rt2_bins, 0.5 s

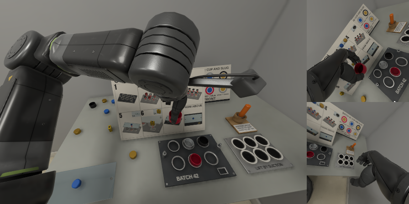R 299 -304 303, 0 0 -100, 100 0 0, 60, tips 15 10 124, 21 85 126, 4 85 125, -12 85 122, -27 83 111. L 383 32 223, 0 0 -100, -100 4 0, 33, tips 15 -20 125, 24 -68 125, 6 -69 125, -10 -42 56, -22 -42 51. Base. Camera 155 24 461, 72 25 -65, 29 -96 -5

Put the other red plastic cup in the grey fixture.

0 128 129 128 128 128 128 95 128 128 128 128 128 128 128 128 128 128 128 128 128 128 128 128 121 40 128 128 120 206 128 128 128 128 128 128 128 128 128 128 128 128 128 128 128 128 128 128
